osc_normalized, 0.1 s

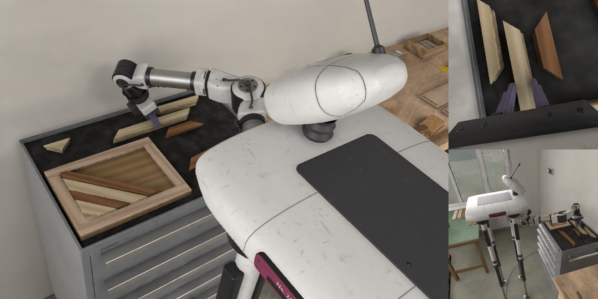R 832 -60 26, 1 -42 -91, -100 -1 0, 31. Base. Camera -195 521 978, 56 -49 -67, -57 -81 12

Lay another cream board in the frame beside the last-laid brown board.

[0.000, 0.000, 0.043, 0.000, 0.000, 0.000, 0.98, 0.000, 0.000, 0.000]
